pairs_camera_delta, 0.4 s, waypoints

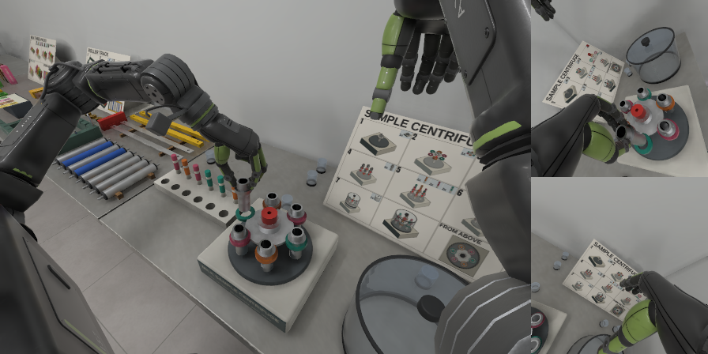R 172 -108 334, 3 78 62, 67 -48 57, 96, tips 15 -12 123, 21 106 124, 4 106 125, -13 107 122, -28 104 102. L -46 8 509, 5 78 62, -99 -2 10, 17, tips 16 -30 124, 24 -63 126, 6 -61 125, -10 -43 56, -22 -41 51. Base. Camera 550, -3 -78 -62

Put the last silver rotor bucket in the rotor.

R: position x=+0 y=+0 z=+0 rotation rx=+0.0 ry=+0.0 rz=-0.1 | L: position x=-2 y=+8 z=+6 rotation rx=+0.0 ry=+0.2 rz=-0.3 grip=-16 thumb thumb_x=+2 thumb_y=-13 thumb_z=-4 index index_x=-2 index_y=+10 index_z=-3 middle middle_x=+0 middle_y=+3 middle_z=-1 ring ring_x=+0 ring_y=+0 ring_z=+0 little little_x=+1 little_y=+1 little_z=+0 | base forward=+0 left=+0 turn_left=+0.0
